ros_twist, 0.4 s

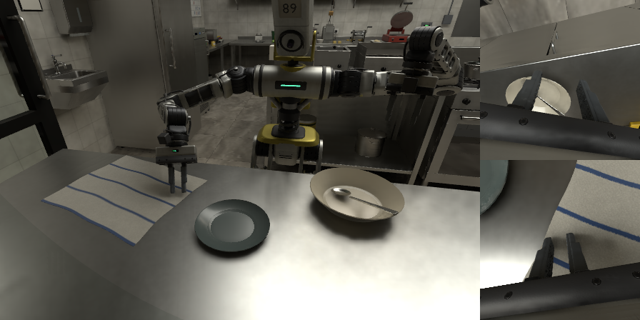R 579 -275 17, 55 18 -82, 31 -95 0, 20. L 342 326 185, 15 -7 -99, 42 91 0, 52. Camera 1146 38 453, -85 -20 -48, -22 98 -1

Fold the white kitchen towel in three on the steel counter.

right_twist: {linear: {x: 0.099, y: 0.011, z: 0.003}, angular: {x: 0.03, y: -0.10, z: -0.35}}
right_gripper: {position: 0.020}
left_twist: {linear: {x: 0.000, y: 0.000, z: 0.000}, angular: {x: 0.00, y: 0.00, z: 0.00}}
left_gripper: {position: 0.052}
